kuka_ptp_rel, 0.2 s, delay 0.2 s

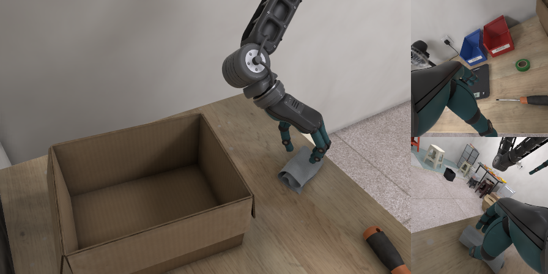R joints -23 71 -6 97 -60 76 68, 287 -392 40, -7 23 -97, -20 95 24, 39, tips 15 20 125, 21 74 126, 4 74 126, -13 75 122. L joints 17 -6 -52 122 -21 -113 41, 385 -54 224, 0 0 -100, -100 0 0, 96, tips 15 12 123, 21 -106 124, 4 -106 125, -13 -107 122. Torso joints 411. Base. Camera 844 -250 554, -59 -43 -68, -62 78 5

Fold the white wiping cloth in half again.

R: PTP_REL {A1 -6.96, A2 1.89, A3 7.42, A4 4.93, A5 -2.78, A6 -4.86, A7 7.40}
R: GRIP(40.4)
L: PTP_REL {A1 0.08, A2 -0.08, A3 0.02, A4 0.02, A5 0.00, A6 -0.12, A7 -0.05}
SET_torso({t1 -0.8})
